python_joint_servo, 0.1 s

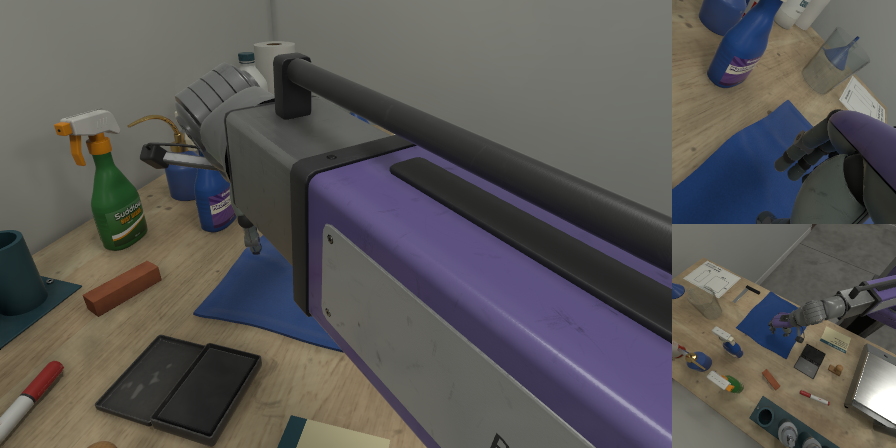R joints 37 94 87 -26 -67 46, 536 -450 92, 0 0 -100, 19 -98 0, 39, tips 15 21 121, 21 75 123, 4 76 123, -12 78 120, -28 80 107. Torso joints 650. Camera 278 4 405, 27 -82 -50, -95 -31 -1
arm.servo_j([0.652, 1.647, 0.087, -0.451, -1.174, 0.801])
arm.gripper.move(0.039)
arm.move_thumb(0.015, 0.021, 0.121)
arm.move_index(0.021, 0.075, 0.123)
arm.move_middle(0.004, 0.076, 0.123)
arm.move_ring(-0.012, 0.078, 0.120)
arm.move_little(-0.028, 0.080, 0.107)
torso.move(0.650)

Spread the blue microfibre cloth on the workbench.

arm.servo_j([0.546, 1.613, 0.109, -0.562, -1.280, 1.078])
arm.gripper.move(0.045)
arm.move_thumb(0.015, 0.018, 0.122)
arm.move_index(0.021, 0.077, 0.123)
arm.move_middle(0.004, 0.077, 0.123)
arm.move_little(-0.028, 0.080, 0.106)
